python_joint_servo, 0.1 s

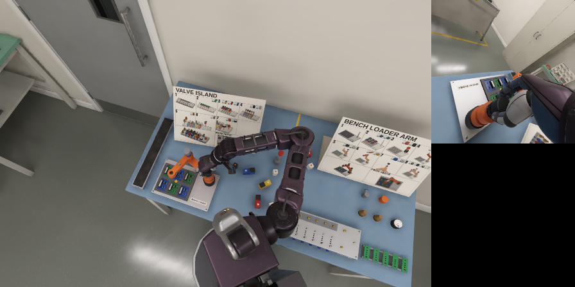R joints 80 49 -90 126 82 -51 -3, 383 -32 979, 0 0 -100, 18 98 0, 25, tips 12 18 104, 20 55 105, 5 58 104, -8 36 47, -18 35 42. Torso joints 702. Base. Camera 27 46 2076, 39 -14 -91, -40 -92 -3
arm.servo_j([1.395, 0.849, -1.572, 2.191, 1.435, -0.890, -0.059])
arm.gripper.move(0.025)
arm.move_thumb(0.012, 0.018, 0.104)
arm.move_index(0.020, 0.055, 0.105)
arm.move_middle(0.005, 0.058, 0.104)
arm.move_ring(-0.008, 0.036, 0.047)
arm.move_little(-0.018, 0.035, 0.042)
torso.move(0.702)
base.move(0.000, 0.000, 0.000)

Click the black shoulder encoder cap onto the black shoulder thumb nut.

arm.servo_j([1.391, 0.850, -1.573, 2.191, 1.428, -0.885, -0.059])
arm.gripper.move(0.027)
arm.move_thumb(0.012, 0.016, 0.104)
arm.move_index(0.020, 0.057, 0.105)
arm.move_middle(0.005, 0.060, 0.104)
arm.move_ring(-0.009, 0.036, 0.047)
arm.move_little(-0.018, 0.035, 0.043)
